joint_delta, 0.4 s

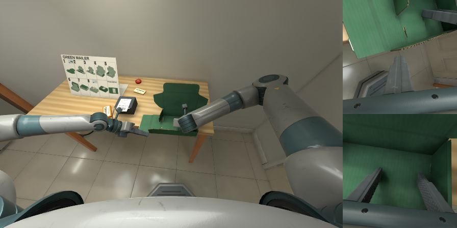R joints 80 22 -118 123 33 -84 119, 543 -81 839, 54 -5 -84, -8 -100 0, 79. L joints 70 62 -106 125 75 -26 48, 453 152 861, 14 -68 -72, -24 -73 64, 0. Torso joints 758. Base. Head 0 52. Camera 127 2 1476, 62 0 -79, 0 -100 0

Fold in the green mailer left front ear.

R495499497490501509497501 L485475516508441488569500 B500500500 E500500
